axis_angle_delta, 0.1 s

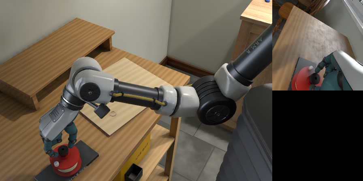R 566 -177 910, 0 0 -100, 88 48 0, 18, tips 14 24 125, 17 69 125, 7 44 70, -10 42 62, -21 41 56. Camera 433 301 1548, -9 -73 -68, -99 12 1

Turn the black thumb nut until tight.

position: 0.0 0.0 0.0; gripper: 0.9; thumb: -1.6 0.7 0.0; index: 1.4 -0.7 0.0; middle: 0.0 0.0 -0.1; ring: 0.0 0.0 0.0; little: 0.0 0.0 0.0
